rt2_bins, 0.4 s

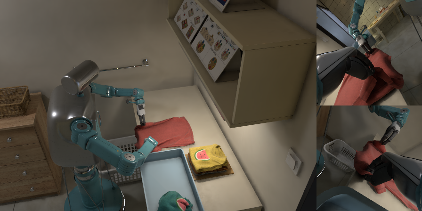R 439 -104 13, 1 11 -99, 7 99 11, 1, tips 16 42 122, 21 57 124, 4 59 123. L 437 109 68, 2 -25 -97, -7 97 -25, 0, tips 16 -43 122, 21 -57 124, 5 -58 124. Base. Camera 289 -1435 1378, 14 79 -60, 98 -19 -3

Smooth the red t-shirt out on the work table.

0 128 128 128 128 128 128 255 128 128 128 128 128 128 128 128 128 129 112 113 121 127 128 255 129 127 128 128 128 128 128 128 128 128 128 128
